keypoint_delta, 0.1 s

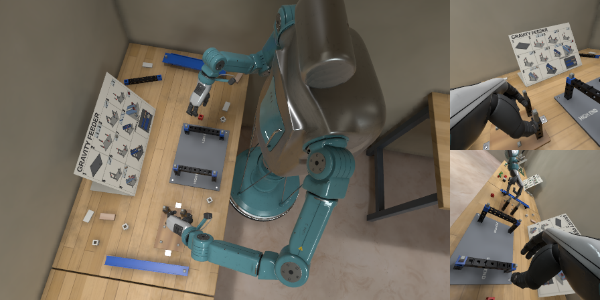R -49 1083 592, 0 100 0, -63 0 -78, 41, tips 15 18 124, 21 75 125, 4 75 125. L -109 1151 181, 8 87 49, 99 0 -16, 23, tips 15 -20 124, 15 -73 126, 7 -44 74. Base. Camera 1282, 4 93 36, 100 -5 0

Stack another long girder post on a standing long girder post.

R500500500497500496503500503t500500500i500500500m500499500 L501521507496500501505500499t500499500i500501500m500500500 B500500500
